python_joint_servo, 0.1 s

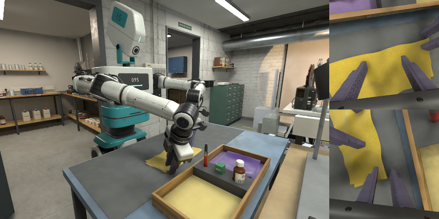R joints 91 10 -117 38 -47 93 -43, 524 -124 24, -41 19 -89, 81 -38 -46, 26. L joints 83 20 -91 85 91 -71 -118, 491 -6 29, 0 -29 -96, -2 -96 29, 77. Torso joints 369. Base. Camera 892 -532 364, -68 70 -20, 72 70 -1
right.servo_j([1.580, 0.177, -2.040, 0.660, -0.829, 1.617, -0.746])
right.gripper.move(0.026)
left.servo_j([1.454, 0.354, -1.586, 1.480, 1.595, -1.243, -2.062])
left.gripper.move(0.077)
torso.move(0.369)
base.move(0.000, 0.000, 0.000)

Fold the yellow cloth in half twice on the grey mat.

right.servo_j([1.590, 0.209, -2.040, 0.732, -0.829, 1.593, -0.718])
left.servo_j([1.447, 0.357, -1.586, 1.480, 1.593, -1.235, -2.067])
